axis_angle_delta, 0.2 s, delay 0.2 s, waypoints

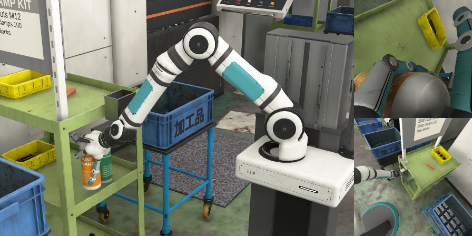R 272 -686 733, 3 -83 -56, -99 -8 6, 4, tips 0 -4 140, 90 -29 145, 5 6 140, -8 16 143, -108 -36 132. Camera 1400 523 1523, -76 -53 -37, -57 82 0

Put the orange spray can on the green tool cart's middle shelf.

position: -0.1 -1.4 -0.1; rotation: -0.02 0.08 -1.00 0.5; gripper: 0.3; thumb: 0.0 2.4 -2.2; index: 0.0 0.0 0.0; middle: -0.3 -1.0 -0.6; ring: 0.4 -1.3 -0.6; little: 0.6 0.4 0.5
